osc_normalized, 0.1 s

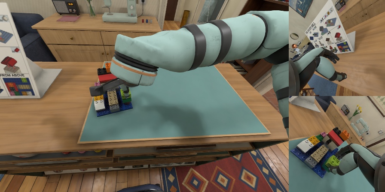R 498 6 75, 0 1 -100, 98 18 1, 27, tips 13 20 104, 17 59 105, 3 59 105. L 437 322 151, 0 0 -100, -77 -64 0, 44, tips 12 -11 104, 18 -67 105, 3 -67 105. Base. Head -9 32. Camera 250 -12 346, 63 -13 -77, -14 -99 5

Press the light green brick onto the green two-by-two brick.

[-0.001, 0.001, -0.005, 0.000, 0.000, 0.000, 0.71, 0.000, 0.000, 0.000, 0.000, 0.000, 0.000, 0.000, 0.000, 0.000, 0.000, 0.000, 0.000, 0.000, 0.000, 0.000, -0.10, 0.000, 0.000, 0.000, 0.000, 0.000, 0.000, 0.000, 0.000, 0.000, 0.000, 0.000, 0.000, 0.000, 0.000]
